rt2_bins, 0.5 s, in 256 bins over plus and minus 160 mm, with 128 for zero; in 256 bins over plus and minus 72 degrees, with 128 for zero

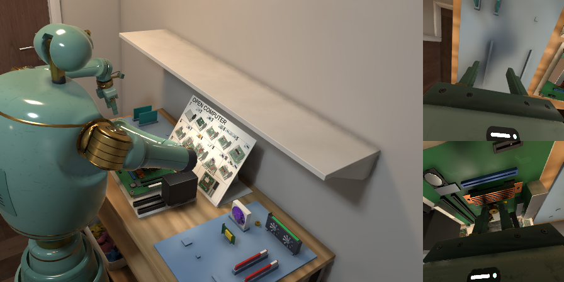R 395 -5 62, 45 -13 -88, 28 96 0, 24. L 487 325 147, 20 -4 -98, -23 -97 0, 60. Base. Camera -404 -942 964, 68 51 -53, 66 -75 11

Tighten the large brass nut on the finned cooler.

0 128 127 127 128 128 146 200 128 128 128 128 128 128 117 128 128 128
